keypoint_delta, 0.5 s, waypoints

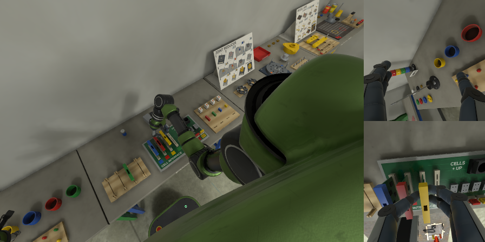R -115 817 434, 11 99 -5, 78 -6 62, 10, tips 0 -14 144, 12 13 146, -12 13 146. L -672 679 -28, -75 62 22, 60 78 -17, 126, tips 0 75 145, 12 -74 147, -12 -74 147. Base. Head -37 57. Camera 927, 0 84 54, 100 0 0

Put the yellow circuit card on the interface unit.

R504504502504500501488502488t500515493i500485494m500485494 L500500500500500500501500500 B500500500 E501500
